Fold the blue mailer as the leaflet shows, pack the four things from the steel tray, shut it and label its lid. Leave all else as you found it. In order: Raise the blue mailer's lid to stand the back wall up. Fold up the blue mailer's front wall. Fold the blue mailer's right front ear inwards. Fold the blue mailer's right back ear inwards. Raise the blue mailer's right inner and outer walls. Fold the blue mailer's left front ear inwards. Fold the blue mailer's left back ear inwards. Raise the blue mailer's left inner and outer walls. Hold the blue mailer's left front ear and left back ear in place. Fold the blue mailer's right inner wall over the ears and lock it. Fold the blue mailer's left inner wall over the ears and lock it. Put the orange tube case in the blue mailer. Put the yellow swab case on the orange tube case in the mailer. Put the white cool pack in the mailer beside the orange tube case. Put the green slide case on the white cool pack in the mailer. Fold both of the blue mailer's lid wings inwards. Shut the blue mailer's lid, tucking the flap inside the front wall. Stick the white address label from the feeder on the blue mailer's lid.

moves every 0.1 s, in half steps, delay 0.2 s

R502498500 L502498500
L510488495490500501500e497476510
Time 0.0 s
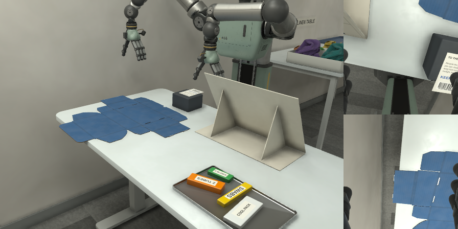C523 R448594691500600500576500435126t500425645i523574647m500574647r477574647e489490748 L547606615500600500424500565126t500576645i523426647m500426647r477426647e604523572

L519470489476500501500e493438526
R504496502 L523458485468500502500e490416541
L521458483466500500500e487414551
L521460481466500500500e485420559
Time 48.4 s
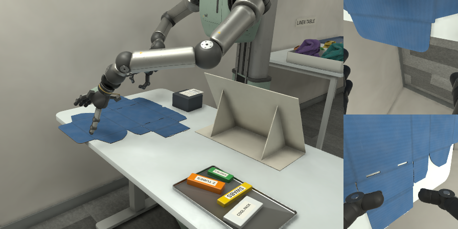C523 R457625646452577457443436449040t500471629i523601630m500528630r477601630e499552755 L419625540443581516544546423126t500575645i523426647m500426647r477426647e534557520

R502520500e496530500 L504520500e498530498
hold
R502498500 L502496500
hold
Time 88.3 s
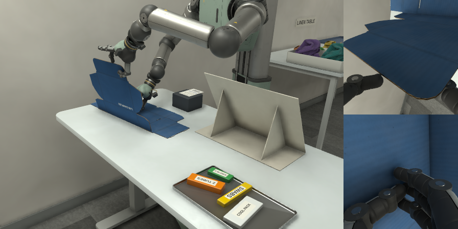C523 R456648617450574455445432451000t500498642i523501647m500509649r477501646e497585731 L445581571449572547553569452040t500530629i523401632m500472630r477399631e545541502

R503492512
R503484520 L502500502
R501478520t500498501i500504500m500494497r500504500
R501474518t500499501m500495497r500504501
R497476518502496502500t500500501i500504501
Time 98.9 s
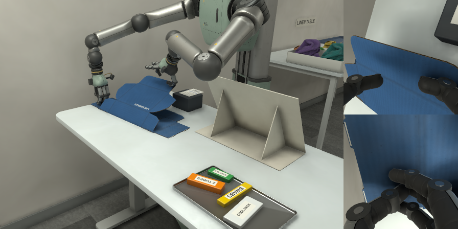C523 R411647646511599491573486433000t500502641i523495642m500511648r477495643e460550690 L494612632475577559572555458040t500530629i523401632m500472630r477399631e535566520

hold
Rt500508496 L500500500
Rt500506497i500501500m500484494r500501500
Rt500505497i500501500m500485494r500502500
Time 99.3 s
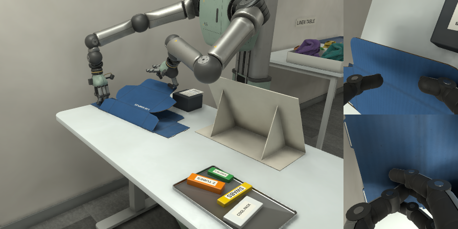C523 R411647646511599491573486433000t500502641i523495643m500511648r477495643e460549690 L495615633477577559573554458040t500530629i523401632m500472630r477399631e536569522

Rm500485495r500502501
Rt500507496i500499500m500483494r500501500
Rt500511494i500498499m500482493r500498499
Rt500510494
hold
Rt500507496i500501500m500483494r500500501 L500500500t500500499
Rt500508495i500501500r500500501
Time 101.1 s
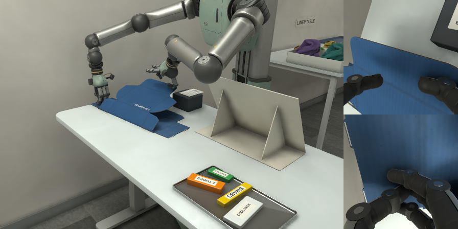C523 R411647646511599491573486433000t500502640i523493641m500511648r477494642e460550690 L495615633477577559573554459040t500529629i523401632m500472630r477399631e536569521

Rt500510494i500499500m500481493r500499500 L482448471495498514500
Rt500509494m500482493 L478450471495498516500
Rt500508495i500500501r500500499 L476450467495498516500
Rt500508496r500501500 L478450463495498514500
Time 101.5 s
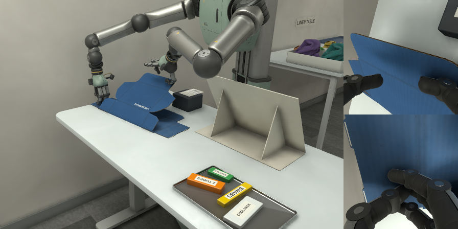C523 R411647646511599491573486433000t500502640i523494642m500511648r477494642e460550690 L491606628469577556569559458041t500530629i523401632m500472630r477399631e534563518

Rr500501500 L478452463497498514500
Rt500508495 L478454463497498514500
Rt500507496i500501500m500483494r500501501 L474458461497500512500
L470464460497500510500
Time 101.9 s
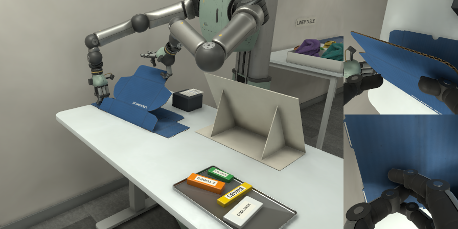C523 R411647646511599491573486433000t500502640i523494643m500511648r477494642e460550690 L486595620460574553562565457041t500530629i523401632m500472630r477399631e536556513

Rt500508496 L466466458494500508500
L464468458494500508500
Rt500507496 L461468456496498508500
Rt500506496 L463472456496498506500
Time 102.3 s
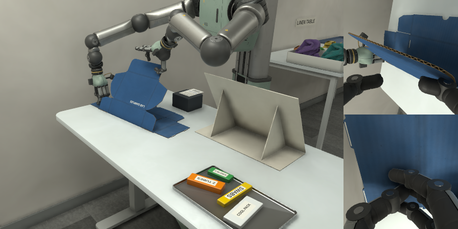C523 R411647646511599491573486433000t500502640i523495643m500511648r477495643e460550690 L479587610454573551557568454041t500530629i523401632m500472630r477399631e539550508

Rt500506497m500484494 L459478456496500504500
Rt500507496m500483494 L455480454496500504500
Rt500508495i500499499r500499499 L455484454496500504500e509480489
Ri500499500 L457486454496500504500
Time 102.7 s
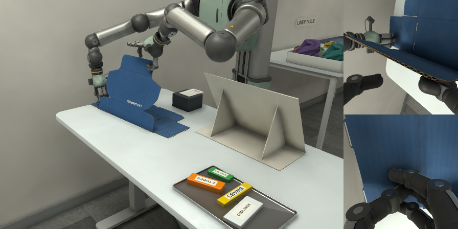C523 R411647646511599491573486433000t500502640i523495643m500511648r477495643e460550690 L471582601451572549555569453041t500530629i523401632m500472630r477399631e543546505

Rm500482493 L455490452
Rt500510494i500499499m500481492r500499499 L457494452
Rm500481493 L457498452
L455500452
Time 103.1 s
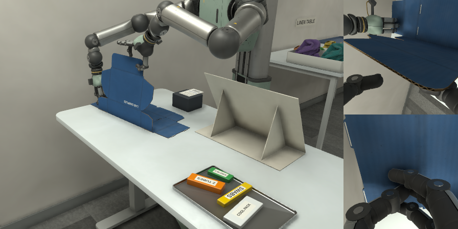C523 R411647646511599491573486433000t500502640i523495643m500511648r477494642e460550690 L460579589449572547553569451041t500530629i523401632m500472630r477399631e545542503

Rt500511493i500499499m500480492r500499499 L455504454
Ri500499500 L459508456
Rt500512493r500499500 L474506471
Rr500499500
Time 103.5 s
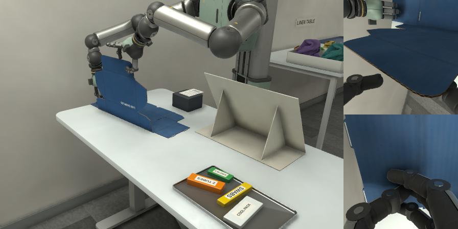C523 R411647646511599491573486433000t500503640i523493641m500511648r477493641e460550690 L450579578449572547553569451041t500530629i523401632m500472630r477399631e546542502

Rt500511493
Rt500508496i500501501m500482493r500501501
Rt500507496i500502501r500502501
Rt500506496
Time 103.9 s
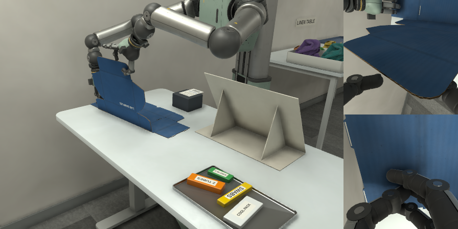C523 R411647646511599491573486433000t500503640i523493641m500512648r477493641e460550690 L448580576449572547553569451041t500530629i523401632m500472630r477399631e545542502

Rt500505497i500503501m500484494r500503501
Rt500507497i500501501m500483494r500501501
Rt500510495i500499500m500481493r500499500
Rt500510494i500498499r500498499
Rt500504497i500501500m500484494r500501500
Rt500502499i500503501m500486495r500503501
R506510504t500505497i500502501m500484494r500502501 L500496500
R510498507t500511493i500498499m500481492r500498499 L500482498
R517484513t500512493i500496498m500481492 L502466498
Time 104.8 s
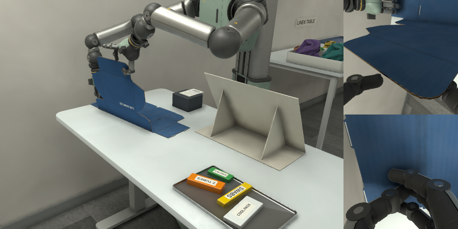C523 R411647646511599491573486433000t500502640i523495643m500511648r477495642e460550690 L448580576449572547553569451041t500530629i523401632m500472630r477399631e545542502

R519472515t500510494i500497499m500481492e498484536 L502456498
R521466515t500507496i500499500m500482493r500499500 L502454496
R523466513t500505497i500502501m500483493r500502501e498472530 L504452496
R521466511t500504498i500503501m500484493 L508460502498500498500
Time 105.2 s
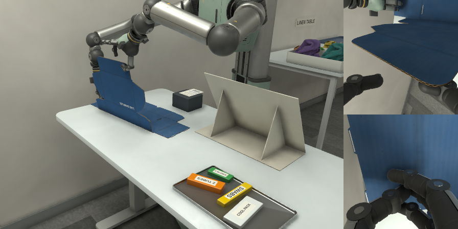C523 R413644648510599492573487433000t500503640i523493642m500512649r477494642e460548697 L448574575449572547553569451041t500530629i523401632m500472630r477399631e545539502

R519466511t500503499m500484494r500503502e497468522 L519474519491500490500
R519468511t500505497m500483493r500501500e497466522 L534486540483500481500e449448523
R517468511e497468518 L543490552479500477500e444424531
R517470513t500504498i500501501m500485494r500501500e499470514 L541490550479500479500e450420535
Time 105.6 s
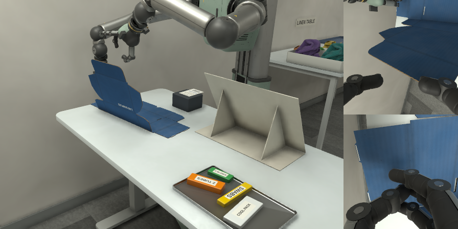C523 R417636650510599492572487432000t500502640i523495643m500512649r477495643e459542705 L450566576451575545555566449041t500530629i523401632m500472630r477399631e542533503

R510480507t500506496i500499500m500483493r500499500 L528494530485500487500
Rt500507496
R504500498t500506496r500499500
Rt500505497i500501500m500484493r500501500
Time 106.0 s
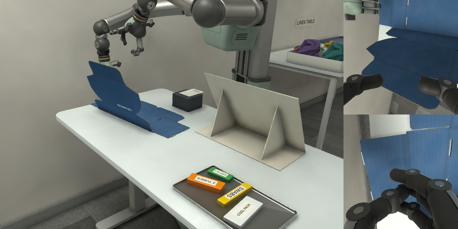C523 R420631653510599491572487432000t500502640i523496643m500511649r477496643e459535710 L457564586463586534563550441041t500530629i523401632m500472630r477399630e532519509

Rt500504498m500485494
Rt500506497i500501500m500484493r500501500
Rt500508495i500498499m500482492r500499499 L504498502
R504496502r500498499 L506498502
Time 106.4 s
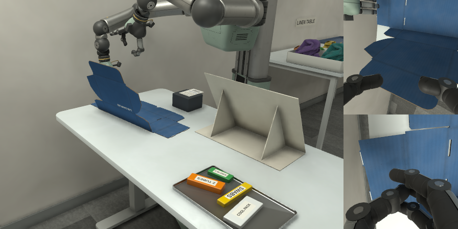C523 R420631652510599492572487432000t500502640i523496643m500511649r477496643e459536709 L457565585463587534564550441041t500530629i523401632m500472630r477399630e532519509

hold
R502498500t500509495 L502498500
hold
Rt500508496
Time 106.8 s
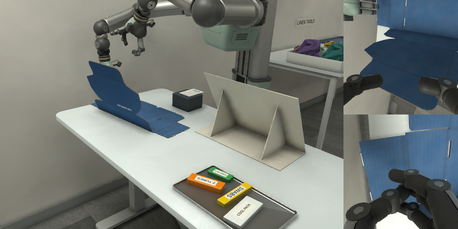C523 R420631653510599492572487432000t500503640i523494642m500511649r477495642e459536710 L458565585463587534564550441041t500530629i523401632m500472630r477399630e532519509

Rt500507497i500501500m500483493r500501501
Rt500500501i500509504m500489496r500509505
Rt500479510i500530511m500510503r500532511
Rt500451512i500578504m500537504r500579504
Rt500431506i500595486m500552500r500594487
Ri500580476m500546497r500576478
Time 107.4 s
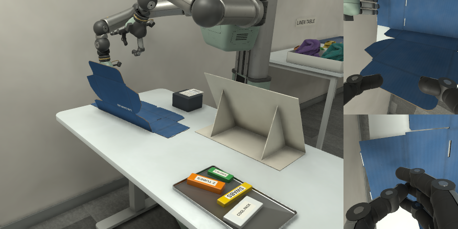C523 R420631653510599492572487432000t500500642i523503646m500512650r477503647e459536710 L458565585463587534564550441041t500530629i523401632m500472630r477399630e532519509

Rt500458493m500533493r500541478
Rt500477493m500519494
Rr500507494
Rm500503498r500507494
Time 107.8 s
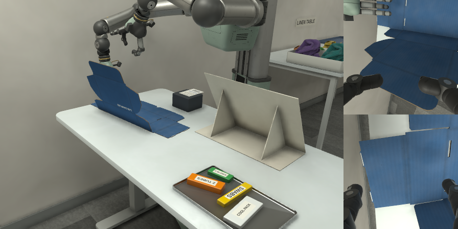C523 R420631653510599492572487432115t500434649i523600632m500567649r477596635e459536710 L458565585463587534564550441041t500530629i523401632m500472630r477399630e532519509

R512496503498508502500t500500499m500497500 L504502502498500498500e496494502
R528492506496520504500t500505499m500492500e510490541 L504508504496500496500
R539490510494528506500t500509499m500490500 L504512508494500494500e488484509
R539490510492530506500t500510499m500489499 L506514508494500494500
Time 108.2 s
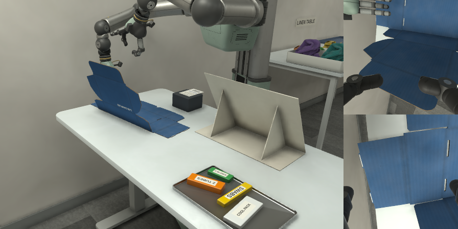C523 R422630653509599490569487429125t500428646i523603629m500571647r477600631e460536711 L458565585464587533564549441041t500530629i523401632m500472630r477399630e532518509

R541490510492530506500t500509500m500490500 L506514506494500494500e489480513
R539492510494530506500t500507500m500490500 L506514506494500494500
R539492508492530506500t500507500m500489500 L506512506494500494500e487480515
R541492510492528506500t500506500m500488500 L506512506496500494500
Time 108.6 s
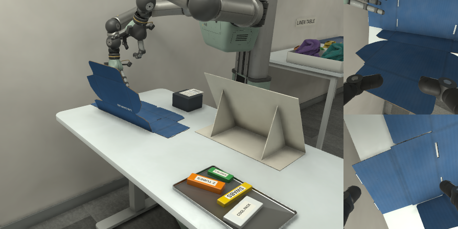C523 R430629655501599484552486416102t500438645i523603629m500558647r477601630e464535725 L459569587468590528566543438041t500530629i523401632m500472630r477399630e529515512

R541492512494528506500t500507499m500488496 L506512506496500494500e487482515
R541490512494528506500t500508500m500489492 L506514504494500492500
R541490510492530506500t500508500m500489488 L504514504494500492500e485482519
R541492510494530506500t500509499m500490487 L504516506494500494500
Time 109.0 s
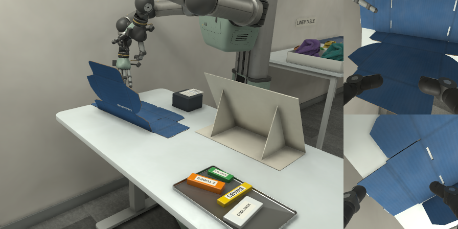C523 R438627657492598480533484407080t500445645i523603629m500543645r477601630e470536735 L460572588473593525568537437041t500530629i523401632m500472630r477399630e527511514

R539492508494530506500t500509495m500490491 L504514502494500494500e487484517
R536494506492528506500t500509492m500496495 L502518500496500494500
R536500504488526503500t500509489m500497498 L502522500496500496500e489490515
R534504498486526499500t500509487m500498500 L504526500496500496500
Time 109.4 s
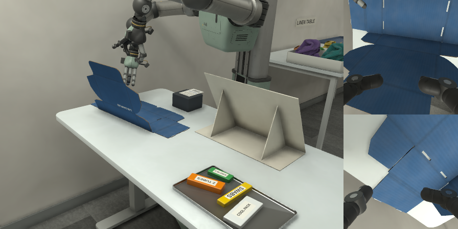C523 R446625659482596478511480403057t500455643i523603629m500530631r477601630e475536743 L460576589478595520570530435041t500530629i523401632m500472630r477399630e524507518

R534506496484526499500t500510490 L502522500496500494500e487490517
R534508496484526499500t500506498i500499501m500496499r500501499 L500522500496500494500
R534510496484526497500t500495505i500500499m500499500 L498522500494500496500e487490519
R536510496482526497500t500497501i500499500m500501500 L500524500494500496500e487488521
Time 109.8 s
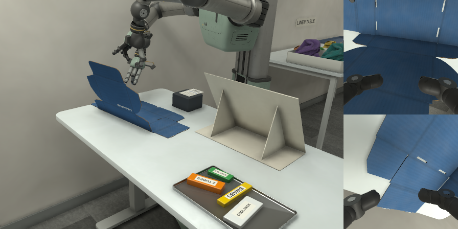C523 R453627659477593472492470405043t500467630i523603629m500528631r477601630e481537749 L460581589482597517571525434041t500530629i523401632m500472630r477399630e521505521

R534506496482526499500t500502498i500501499 L500522498496500496500
R534506496484524499500t500505496r500502498 L502524500496500494500e487496517
R536508494484524499500t500503498i500500501m500496499 L504526498496500494500e487492521
R534506494482526499500t500506498i500496504m500488495r500499501 L502524498496500496500
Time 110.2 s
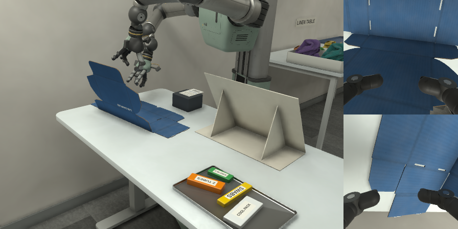C523 R460629659473590465473458413044t500467631i523603629m500528630r477601631e487539754 L459587589485598513572520433041t500530629i523401632m500472630r477399630e519504525

R536506498482526499500t500502499i500499501m500501500r500503497 L502524498496500496500e487500517
R534506500484526499500m500504501 L502522498496500496500
R536506498484526499500m500507503r500503497 L502522498496500496500
R534506494484524499500i500502498r500503497 L502524498496500494500
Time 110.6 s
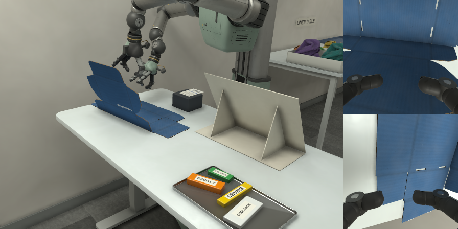C523 R467630658466585460456449427034t500471629i523601631m500523629r477600631e492540759 L459593589489599510572515433041t500530629i523401632m500472630r477399630e516502529

R524504495488518499500 L502516498496500496500
R510502497i500503497
hold
R504498500
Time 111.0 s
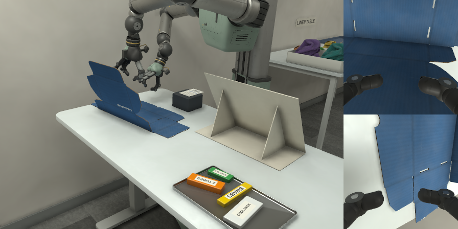C523 R472632657461582458444443440039t500471629i523600631m500528631r477600632e496542761 L459597589492599507573511432041t500530629i523401632m500472630r477399630e513504532

L502498498
hold
R502500498
L502500496
hold
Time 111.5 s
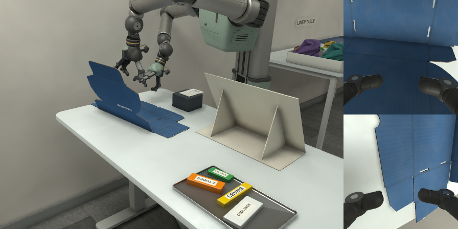C523 R472632657461582458445443440040t500470628i523600631m500528631r477600632e497542761 L459597589492599507573511432041t500530629i523401632m500472630r477399630e513504532

R502498498
hold
hold
R502506498 L485516483
R500512496 L470532468
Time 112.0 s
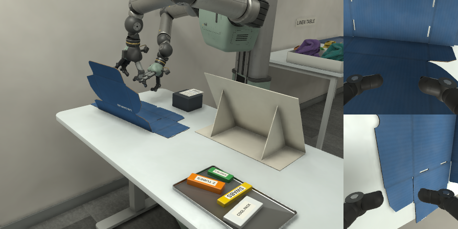C523 R472632657461582458445443440040t500470629i523600631m500528631r477600632e497542761 L459597588492599507573511432041t500530629i523401632m500472630r477399630e513504532

R498514494 L468538464
R498514496 L472532466500498500500
R500514496 L482522473
R500512496 L489514479
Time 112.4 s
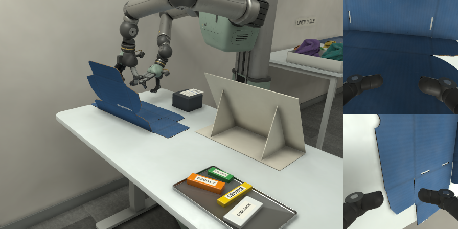C523 R472634657461582458445443440040t500470629i523600631m500528631r477600632e496544760 L453603583492599507573511432041t500530629i523401632m500472630r477399630e512508532

R500512496 L487512479
R498514496 L485512479
R498516494 L485512479
R500516494 L485510479e494502508
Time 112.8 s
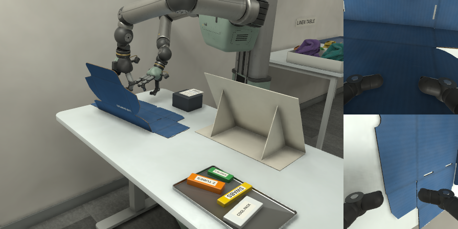C523 R471637656461582458445443440040t500470629i523600631m500528631r477600632e495546759 L449607578492599507573510433041t500530629i523401632m500472630r477399630e512511532

R500514494 L485512479
R500512496 L485512483
R500512496 L487514485
R500512494 L489514485
